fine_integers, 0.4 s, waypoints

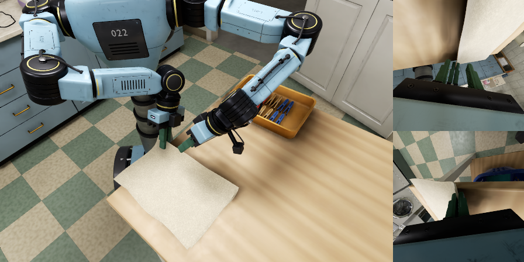R 339 99 887, 39 -20 -90, -64 64 -42, 3. L 385 175 931, -12 -62 -77, 65 -64 41, 38. Camera 831 200 1511, -65 0 -76, 7 100 -5
33861,9912,88698,-11214,25725,-5026,326,38519,17473,93126,23702,8193,-4548,3802

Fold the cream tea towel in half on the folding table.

33849,9918,88648,-11239,25771,-4921,631,38295,17083,92926,23695,8212,-4535,3802
